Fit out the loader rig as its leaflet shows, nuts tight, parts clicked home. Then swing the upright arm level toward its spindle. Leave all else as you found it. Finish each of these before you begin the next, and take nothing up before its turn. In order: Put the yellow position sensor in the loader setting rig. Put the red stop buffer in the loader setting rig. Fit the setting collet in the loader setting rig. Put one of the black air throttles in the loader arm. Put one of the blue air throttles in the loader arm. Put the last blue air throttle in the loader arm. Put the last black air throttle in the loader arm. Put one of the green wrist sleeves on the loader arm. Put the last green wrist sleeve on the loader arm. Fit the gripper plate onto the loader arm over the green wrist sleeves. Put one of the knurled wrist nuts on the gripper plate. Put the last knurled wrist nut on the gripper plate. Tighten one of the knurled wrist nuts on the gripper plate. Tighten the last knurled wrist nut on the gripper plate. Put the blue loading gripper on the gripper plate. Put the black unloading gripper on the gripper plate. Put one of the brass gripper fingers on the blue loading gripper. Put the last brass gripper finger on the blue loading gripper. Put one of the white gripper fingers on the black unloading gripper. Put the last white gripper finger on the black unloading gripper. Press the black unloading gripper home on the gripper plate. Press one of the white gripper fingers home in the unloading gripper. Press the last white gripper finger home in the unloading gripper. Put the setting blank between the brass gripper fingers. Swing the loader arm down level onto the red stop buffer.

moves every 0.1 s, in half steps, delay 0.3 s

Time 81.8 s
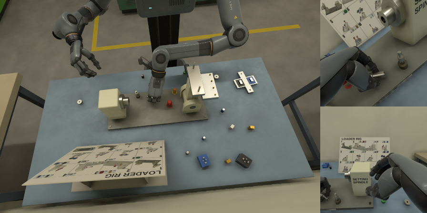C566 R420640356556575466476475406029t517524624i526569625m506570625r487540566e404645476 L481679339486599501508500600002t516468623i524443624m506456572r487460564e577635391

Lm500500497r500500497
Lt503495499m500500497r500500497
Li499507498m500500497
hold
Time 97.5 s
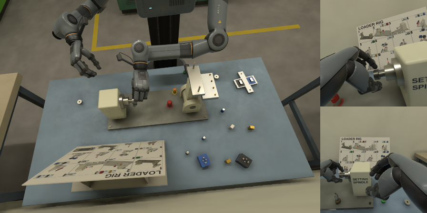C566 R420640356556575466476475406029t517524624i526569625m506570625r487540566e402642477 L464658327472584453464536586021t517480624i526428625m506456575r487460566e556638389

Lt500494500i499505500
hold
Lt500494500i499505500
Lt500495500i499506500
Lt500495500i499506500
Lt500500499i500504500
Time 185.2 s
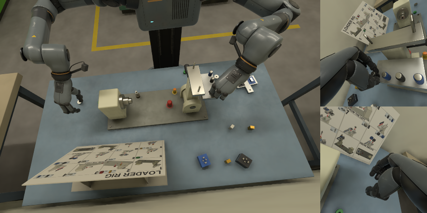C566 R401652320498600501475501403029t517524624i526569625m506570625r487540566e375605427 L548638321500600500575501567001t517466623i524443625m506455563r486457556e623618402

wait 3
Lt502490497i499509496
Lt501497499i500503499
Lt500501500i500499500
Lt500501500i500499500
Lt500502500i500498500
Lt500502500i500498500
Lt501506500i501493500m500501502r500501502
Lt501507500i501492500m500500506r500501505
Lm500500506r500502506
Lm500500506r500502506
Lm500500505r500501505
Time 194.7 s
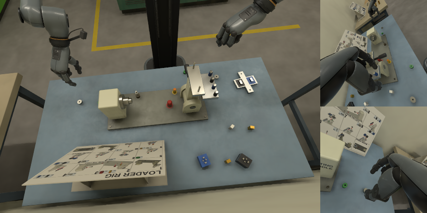C566 R401641346498600499467498406026t517517624i526575625m506544575r487540566e372579450 L557617363501600499593499536020t517479623i526429625m506456575r487460566e623592445

R509548489498504499500t500504500i500499500 L490594525498506499500
R508544491498502499500i500496499m500500499 L486590524
R509542492i500500499m500499500 L478584522500496500500
R508542493i500501500m500499500 L467576520499486502500
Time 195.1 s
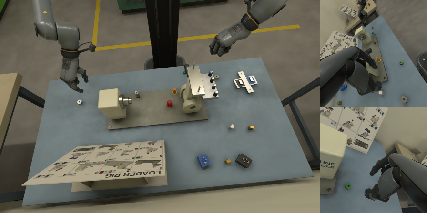C566 R403652343498600498462497407022t517519624i526571625m506544575r487540566e374587446 L556637369501600500595499530020t517479623i526429625m506456575r487460566e621598452

R507540492m500500501 L457566522499476502500
R506538494m500501500 L450556522499470502500
R507540495 L446550522498466503500
R507540495e512534495 L444550521498464503500
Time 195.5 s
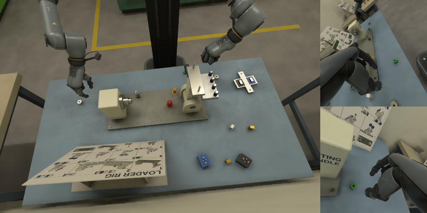C566 R405660341498600498462497407020t517521624i526571625m506543575r487540566e376591445 L551653373500600500593500536020t517479623i526429625m506456575r487460566e619602456

R506540494 L445550519498466503500
R508538493 L446548517498472503500
R508536493 L453544514499480502500
R505532496 L461542512498490499500
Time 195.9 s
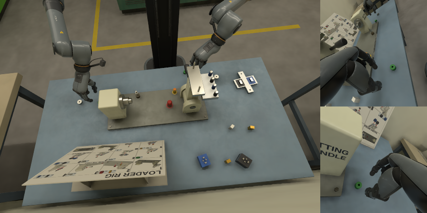C566 R406670340498600498462497407020t517521624i526571625m506544575r487540566e379599443 L538666378498600499579502561020t517479623i526429625m506456575r487460566e609616465

R503522495 L466538510498496499500
R504514498 L477528508
R503510499 L486518504
hold
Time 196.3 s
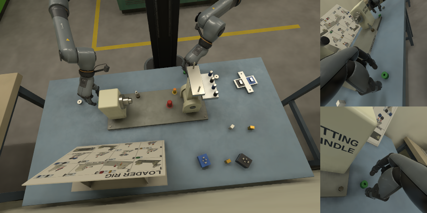C566 R407677339498600497462497407020t517521624i526571625m506544575r487540566e381603441 L528675381498600498573503568020t517479623i526429625m506456575r487460566e600624470

hold
R500500500 L500500500
R500504500 L500504500
R502510501 L500510500
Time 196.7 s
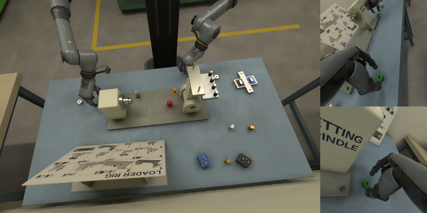C566 R408678338498600497462497407020t517521624i526571625m506544575r487540566e381604441 L527677381498600498573503568020t517479623i526429625m506456575r487460566e599625470

R502516501 L499518497
R502520501 L499522497
R501518498 L500520500499498502500
R501514498 L500516500
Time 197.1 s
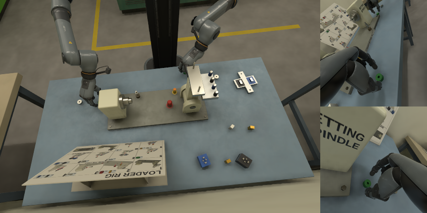C566 R408680339498600497463497407020t517521624i526571625m506544575r487540566e382605441 L527679381498600498573503568020t517479623i526429625m506456575r487460566e598626470

R500512500 L500510500500500500500
R499508502 L500506500
R499506502t500501500
R499506502 L500504500
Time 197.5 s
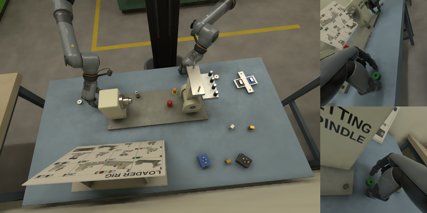C566 R408683338498600497463497407021t517520624i526571625m506544575r487540566e383606440 L526683381497600498573504569020t517479623i526429625m506456575r487460566e597626470

hold
Lt500500501
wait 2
R499500502t499501500 L500500500
R499494502 L500494500
R498488499499502502500 L500488500
R500486500e502500504 L502486501
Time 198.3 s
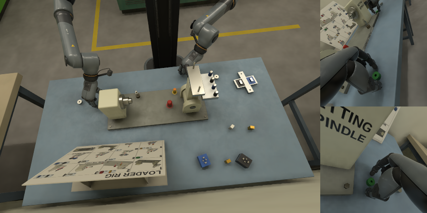C566 R408683339498600497463497407020t517521624i526571625m506544575r487540566e383606440 L526682381497600498573504568019t517478624i526429625m506456575r487460566e597626470

Rt501499500
R500498500
L500500500
hold
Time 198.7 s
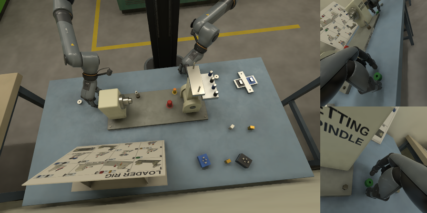C566 R408681339497600497462496408019t516522624i526571625m506544575r487540566e383606441 L527680381497600498573504568020t517479624i526429625m506456575r487460566e598625470

hold
Lt500504500i501495501
L500500500t500514501i502484502
Lt500525500i503474501
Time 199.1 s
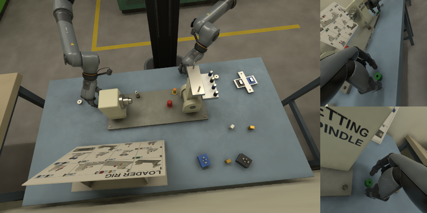C566 R408681338497600497462496408020t517521624i526571625m506544575r487540566e383606441 L527680381497600498573504568020t517479624i526429625m506456575r487460566e598625470

Lt500528498i502476498
Lt500521497i502483497
hold
hold
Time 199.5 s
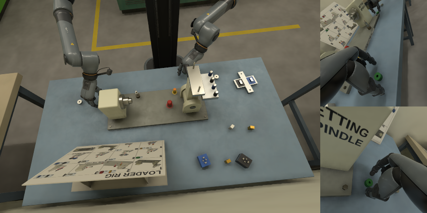C566 R408681338497600497462496408020t517521624i526571625m506544575r487540566e383606441 L527680381497600498573504568056t517502625i528403626m506456575r487460566e598626470

hold
Li500498499
hold
hold
Ri500501500
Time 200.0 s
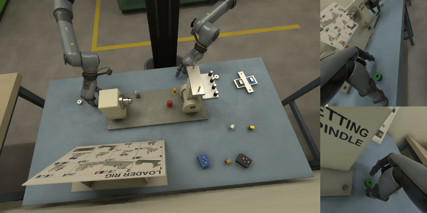C566 R408681338497600497462496408020t517521624i526571625m506544575r487540566e383606441 L527680381497600498573504568070t517513622i529397624m506456575r487460566e598626470

Rt500495501i501507502
Rt499484502i501517502
Rt500477501i503527500
Rt501476498i503525497
Rt501482496i502516496
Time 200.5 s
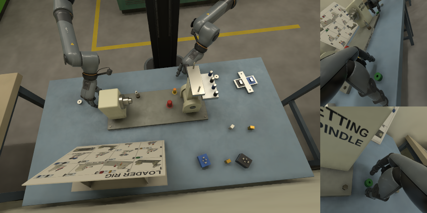C566 R408681338497600497462496408030t517515625i526580627m506544575r487540566e383606441 L527680381497600498573504568069t517513622i529399625m506456575r487460566e598626470

Rt500488497
hold
hold
hold
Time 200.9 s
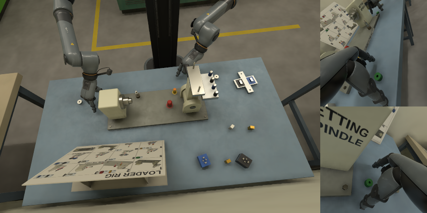C566 R408681338497600497462496408067t517490622i529602625m506544575r487540566e383606441 L527680381497600498573504568069t517513622i529399625m506456575r487460566e598626470

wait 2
Rt500504501i500498500 Lt500490502i500501500
Rt500509502i499493500 Lt500485502i499507500
Rt500514502i499491500 Lt500484497i499509499
Rt500514498i499493499 Lt500488494i499507499
Rt500512494i499492493 Lt500489487i499507493
Rt500511488i499490488 Lt500489487i499511486
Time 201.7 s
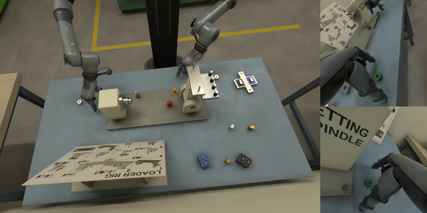C566 R408681338497600497462496408060t517493623i528595626m506544575r487540566e383606441 L527680381497600498573504568054t517501624i528405626m506456575r487460566e598626470

Rt500511486i499489485 Lt500490490i499511485
Rt500510490i499490490 Lt500491496i499510491
Rt500508496i500494497 Lt500497499
Rt500501500i500500499m500500499 Lt500497500i500503499
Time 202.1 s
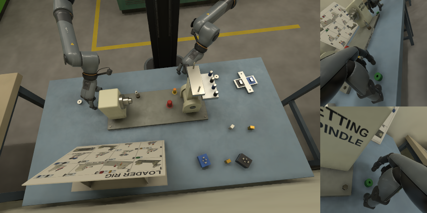C566 R408681338497600497462496408038t517509618i527583619m506544575r487540566e383606441 L527680381497600498573504568034t517487612i527417619m506456575r487460566e598626470

Rt500502499i500497499m500499500 Lt500501500i500501499
Rt500500499 Lt500498499i500503498m500500499r500500499
Rt500503499i499495499m500500499r500500499 Lt500501500i500502500m500499500r500500501
Rt500501500i500498500m500501500r500500501 Lt500500499i500501500m500499500
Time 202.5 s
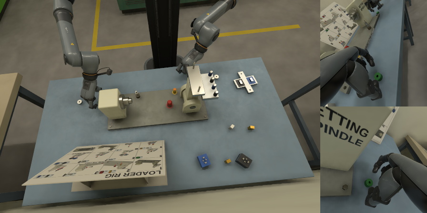C566 R408681338497600497462496408024t517519608i526575610m506544575r487540566e383606441 L527680381497600498573504568022t517480608i526426609m506456575r487460566e598626470

R500500500503500499500i500499500r500500501 L498500499501500498500t500500501i500501501m500500501r500500501
R500502500505500499500t500503499i500497499m500500499r500500499 L498504499502500497500t500499500i500501500m500501500
R501506498505500499500t500499500i500499500m500500501r500500499 L501506498503500495500t501496499i500504499m500501498r500500498
R501508498505500499500t500501500i500501500r500501500 L501506498503500495500t500499500i500501500m500501500r500499500
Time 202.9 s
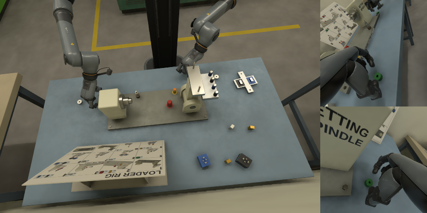C566 R408681338497600497462496408020t517520608i526570609m506544574r487540566e383606441 L527680381497600498573504568021t517480607i526428609m506456575r487460567e598626470

Rm500500501r500500501 L498504499502500497500i500499500m500500501
R500502500503498499500 L500502500i500498501r500500501
hold
R500500500500500500500
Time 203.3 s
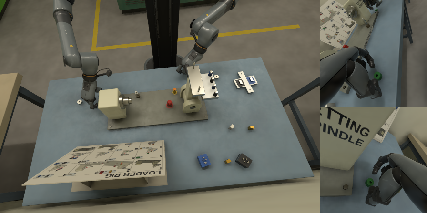C566 R408682338499600501462501408019t517521608i526570609m506544575r487541566e383606439 L527681381501600500573500568017t517477607i526431608m506457574r487460566e597627468

hold
hold
R501502503 L500504500
R501506503 L500508500
R499510502 L500510500
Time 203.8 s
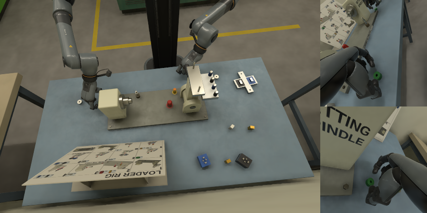C566 R408683338499600502462501407019t517522608i526571609m506544575r487540567e383606439 L527682381501600500573499568019t517478608i526429609m506456575r487460567e597627468

R497512501498502499500 L500510500
R499512502 L500512500
R500510500 L500512500
R500508500 L500508500
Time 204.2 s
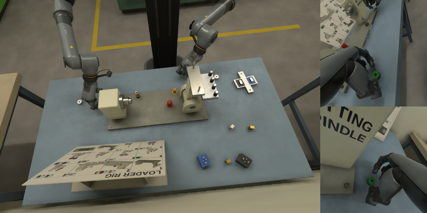C566 R408684339499600502462501408019t517522608i526571609m506544575r487540567e383607439 L527684381501600500573499568019t517478608i526429609m506456575r487460567e596627468

R500506500 L500506500
hold
hold
hold
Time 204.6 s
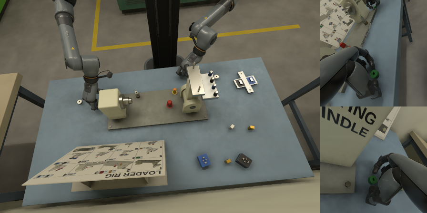C566 R408686339499600501461501408019t517522608i526571609m506544575r487540567e384607439 L527686381501600500573499569019t517478608i526429609m506456575r487460567e596627468

R500500500 L500500500
R500502500 L500502500
hold
R500502500 L500502500
R500502500 L500504500
R500504500
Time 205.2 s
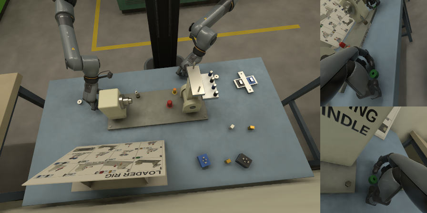C566 R408687339499600501461501408019t517522608i526571609m506544575r487540567e384608439 L527686381501600500573499568019t517478608i526429609m506456575r487460567e596627468

L500502500
R500502500 L500502500
R500502500 L500502500
hold
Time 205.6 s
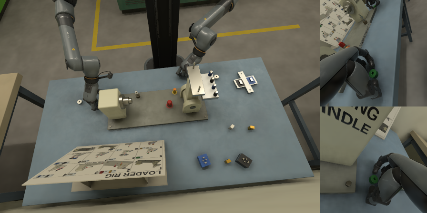C566 R408687339499600501461501408019t517522608i526571609m506544575r487540567e384608439 L527687381501600500573499568019t517478608i526429609m506456575r487460567e596627468

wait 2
Rt500505500i500495500 Lt500495500i500505500
hold
Ri500495500 Li499505500
Ri500495500 Li499505500
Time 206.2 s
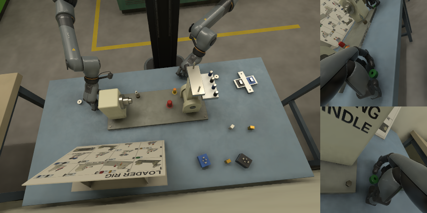C566 R408688339499600501461501408019t517522608i526571609m506544575r487540567e384608439 L527687381501600500573499568019t517478608i526429609m506456575r487460567e596627468

Rt500501500i500495500 Lt500499500i500505500
Rt500502500i500495500 Lt500498500i500505500
Rt500503500i500498500 Lt500497500i500505500
Rt500500499i500499499m500500499r500500499 L502502501t500500499i500502499m500500499r500500499
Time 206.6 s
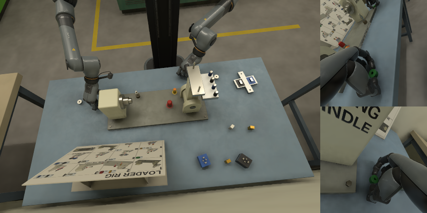C566 R408688339499600501461501408011t518527608i526565609m506544575r487540567e384608439 L527687381501600500573499568011t517473608i526435609m506456575r487460567e596627468

R500502500t500502498i500497498m500500497r500500497 Lt501498498i500503497m500500497r500500497
R500504500 L500504500t501497498i500503497
Rt501504499i500496499m500500497r500500497 Lt501495498i500504498m500500497r500500497
R500504500m500500497r500500497 L500502500t500496499m500500497r500500497
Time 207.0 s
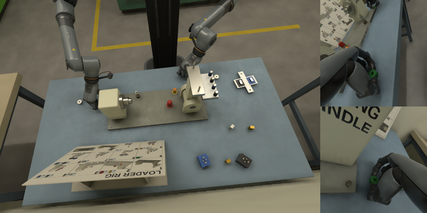C566 R408688339499600501461501408009t517527608i525562609m506544574r487540566e384608439 L527687381501600500573499568009t517473608i525439609m506456575r487460566e596627468

Rm500500497r500500497 Lm500500497r500500497
Rm500500497r500500497 Lm500500497r500500497
Rt500503499m500500497r500500497 L500504500
Li500505498m500500497r500500497
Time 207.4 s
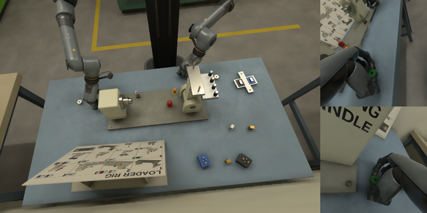C566 R408688339499600501461501408008t517529607i525561608m506544570r487540562e385608439 L527687381501600500573499568007t517471607i525439608m506456571r487460562e596627468

R499502502i500495498m500500497r500501498
L500502500t501497499m500500497r500499498
R500504500m500500497r500501498
hold
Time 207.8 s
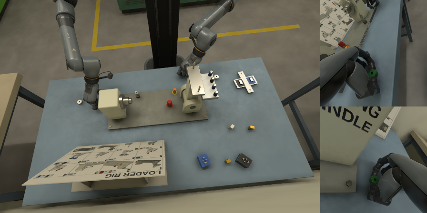C566 R408688339499600501461501408007t517529607i525561609m506544567r487540559e384608439 L527687381501600500573500569007t517471607i525439608m506456567r487460559e596627468

Lm500499498r500499499
R500502500t501503499m500501499r500501499
hold
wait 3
R500498500 L500498500
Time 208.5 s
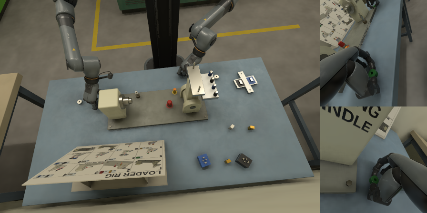C566 R408688339499600501461501408008t517529607i525561609m506545563r486543556e384608439 L527687381501600500573499569008t517471607i525439609m506455563r487458557e596627468

R500494500 L500494500
R500488500 L501488498
R500484500 L500484500
R502484501 L500486500
R502488501 L500488500
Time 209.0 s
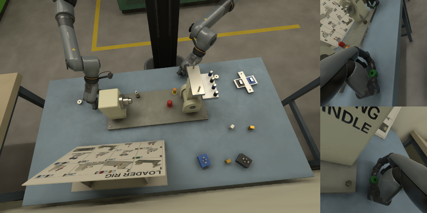C566 R408687339499600501461501408008t517529607i525561609m506545563r486543556e384607439 L527686381501600500573499569008t517471607i525439609m506455563r487458557e596627468

R500494500
hold
hold
R500494500 L503492499
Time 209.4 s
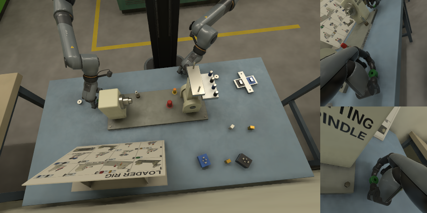C566 R408684339499600501461501408008t517529607i525561609m506545563r486543556e383606439 L527684381501600500573499568008t517471607i525439609m506455563r487458557e596627468

R500490500 L507482500500502500500
R499482502 L514466496
R498472503 L519452495500504500500
R497464505 L526444492500508500500
R498458508500498500500 L534442490501512498500
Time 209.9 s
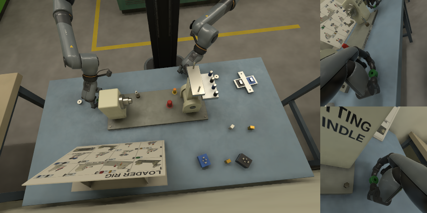C566 R408683339499600501461501408008t517529607i525561609m506545563r486543556e382605439 L528681380501600500573499568008t517471607i525439609m506455563r487458557e599625468

R498452508502496501500e485474510 L544440484501518498500
R501446510502494501500 L552440482502524501500
R505440512500492500500 L559440478502528501500e553440468
R506434513500490500500 L563440479502532501500
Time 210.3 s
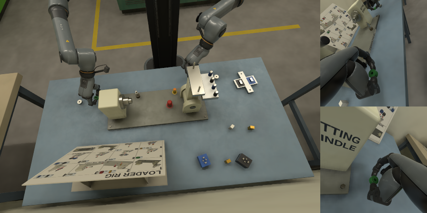C566 R407674340499600501462501407008t517529607i525561609m506545563r486543556e379600441 L534669378502600500578499563008t517471607i525439609m506455563r487458557e608618463

R508430514500488500500 L562438476500532500500
R508428514500488500500e484448512 L557436473500528500500
R508426514502486501500 L546428473502520501500
R509426512502486501500 L531418474502512501500
